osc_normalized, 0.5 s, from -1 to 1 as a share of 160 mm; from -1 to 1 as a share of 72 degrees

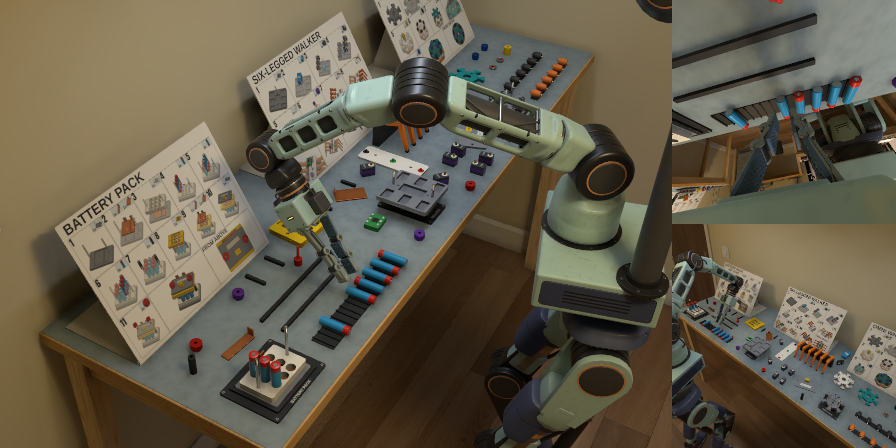R 467 110 66, -59 16 -79, -26 -96 0, 21. Base. Camera 150 1352 1173, 21 -76 -61, -96 -26 1

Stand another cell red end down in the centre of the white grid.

[-0.001, -0.002, -0.219, 0.000, 0.000, 0.000, 0.69, 0.000, 0.000, 0.000]
